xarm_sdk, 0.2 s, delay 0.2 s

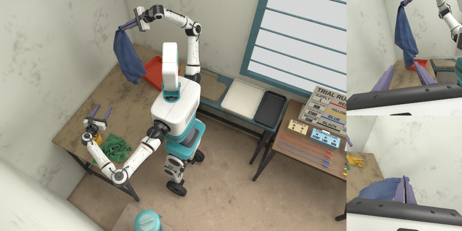R 489 -180 1533, 81 30 -50, 58 -54 61, 4. L 443 212 1226, 26 -95 -17, -96 -27 -1, 70. Base. Camera -423 773 2596, 28 -44 -85, -88 -48 -4
right.set_servo_cartesian([488.6, -180.3, 1533.1, 129.1, -38.0, 83.8])
right.set_gripper_position(26)
left.set_servo_cartesian([443.2, 212.4, 1226.4, -177.8, -80.0, -76.7])
left.set_gripper_position(466)
base.move(0.0, 0.0, 0.0)

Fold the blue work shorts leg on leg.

right.set_servo_cartesian([484.5, -177.7, 1532.1, 126.9, -33.9, 88.6])
right.set_gripper_position(0)
left.set_servo_cartesian([443.0, 212.5, 1226.5, -177.7, -80.0, -76.8])
base.move(0.0, 0.1, 0.0)
